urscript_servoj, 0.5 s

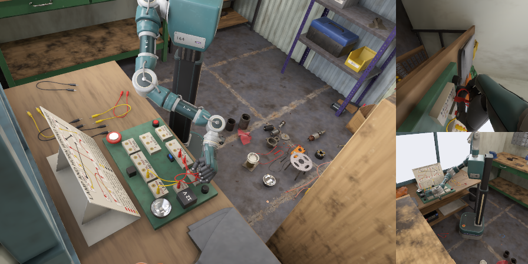R joints 56 -8 -94 68 -5 -78 30, 585 180 839, 57 -56 -60, 71 71 1, 0, tips 16 35 105, 19 55 108, 6 45 63, -10 42 56, -22 42 51. Torso joints 722. Base. Camera 1211 182 1791, -67 -3 -74, -19 97 14
servoj([0.9834, -0.1434, -1.6329, 1.1878, -0.0818, -1.3568, 0.5263])
rq_move(255)
set_thumb([0.016, 0.035, 0.105])
set_index([0.019, 0.055, 0.108])
set_middle([0.006, 0.045, 0.063])
set_ring([-0.010, 0.042, 0.056])
set_little([-0.022, 0.042, 0.051])
set_torso([0.722])
set_base([0.000, 0.000, 0.0000])

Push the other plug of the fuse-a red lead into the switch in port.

servoj([0.9712, -0.1452, -1.6427, 1.1704, -0.0869, -1.3462, 0.5340])
set_thumb([0.019, 0.049, 0.098])
set_index([0.023, 0.038, 0.097])
set_middle([0.006, 0.044, 0.063])
set_ring([-0.011, 0.042, 0.056])
set_little([-0.021, 0.041, 0.051])
set_base([0.000, 0.000, -0.0001])
